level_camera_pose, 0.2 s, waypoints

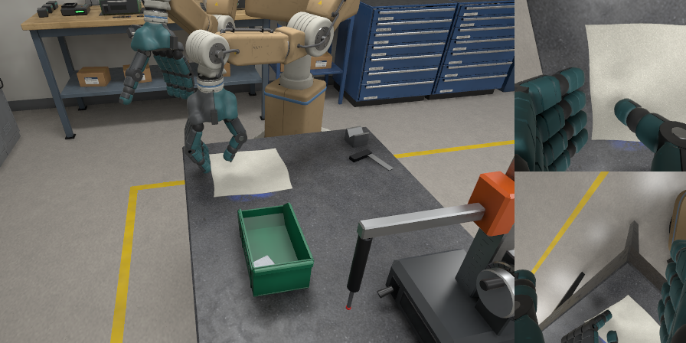R -280 393 940, -10 97 -23, 60 24 77, 156, tips 0 -96 181, 43 93 184, 14 93 184, -14 93 184, -43 93 184. L -106 495 785, 0 100 1, 98 0 17, 34, tips 0 31 180, 43 -29 184, 14 -29 184, -14 -29 184, -43 -29 184. Camera 559, 0 57 82, 100 0 0
R430598485490597477560524577156t500500500i500500500m500500500r500500500l500500500 L473624446500600501598500517034t500500500i500500500m500500500r500500500l500500500

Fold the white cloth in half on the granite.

L474629446500600500598500517035t500500501
